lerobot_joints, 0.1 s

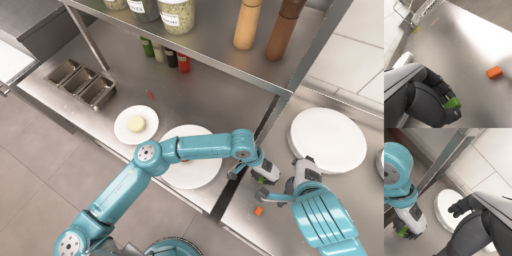R joints 123 30 -55 96 73 -115 56, 544 -159 258, 0 0 -100, 100 0 0, 96, tips 15 -12 123, 21 106 124, 4 106 125. L joints 108 0 -74 61 96 -70 -19, 583 -114 64, 0 0 -100, -19 98 0, 15, tips 15 -33 124, 21 -63 125, 4 -63 125. Torso joints 155. Camera 325 -33 805, 36 28 -89, 54 -84 -5
{"right_j1.pos": 122.9, "right_j2.pos": 30.1, "right_j3.pos": -54.9, "right_j4.pos": 95.6, "right_j5.pos": 73.5, "right_j6.pos": -115.2, "right_j7.pos": 56.3, "right_grip.pos": 100, "right_thumb_x.pos": 15.0, "right_thumb_y.pos": -11.9, "right_thumb_z.pos": 123.1, "right_index_x.pos": 21.2, "right_index_y.pos": 105.6, "right_index_z.pos": 124.3, "right_middle_x.pos": 4.0, "right_middle_y.pos": 106.2, "right_middle_z.pos": 125.3, "left_j1.pos": 108.3, "left_j2.pos": -0.2, "left_j3.pos": -74.2, "left_j4.pos": 60.8, "left_j5.pos": 95.8, "left_j6.pos": -69.9, "left_j7.pos": -19.0, "left_grip.pos": 16, "left_thumb_x.pos": 15.4, "left_thumb_y.pos": -32.5, "left_thumb_z.pos": 124.2, "left_index_x.pos": 21.3, "left_index_y.pos": -63.0, "left_index_z.pos": 124.7, "left_middle_x.pos": 3.9, "left_middle_y.pos": -62.7, "left_middle_z.pos": 124.8, "t1.pos": 155.3}

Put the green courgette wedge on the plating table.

{"right_j1.pos": 122.8, "right_j2.pos": 30.1, "right_j3.pos": -55.0, "right_j4.pos": 95.7, "right_j5.pos": 73.4, "right_j6.pos": -115.1, "right_j7.pos": 56.4, "right_grip.pos": 100, "right_thumb_x.pos": 15.0, "right_thumb_y.pos": -11.9, "right_thumb_z.pos": 123.1, "right_index_x.pos": 21.2, "right_index_y.pos": 105.6, "right_index_z.pos": 124.3, "right_middle_x.pos": 4.0, "right_middle_y.pos": 106.1, "right_middle_z.pos": 125.3, "left_j1.pos": 109.2, "left_j2.pos": -6.5, "left_j3.pos": -80.7, "left_j4.pos": 53.5, "left_j5.pos": 98.3, "left_j6.pos": -63.4, "left_j7.pos": -18.8, "left_grip.pos": 0, "left_thumb_x.pos": 16.2, "left_thumb_y.pos": -41.6, "left_thumb_z.pos": 121.1, "left_index_x.pos": 21.0, "left_index_y.pos": -58.2, "left_index_z.pos": 123.5, "left_middle_x.pos": 4.0, "left_middle_y.pos": -59.1, "left_middle_z.pos": 123.4, "t1.pos": 155.7}
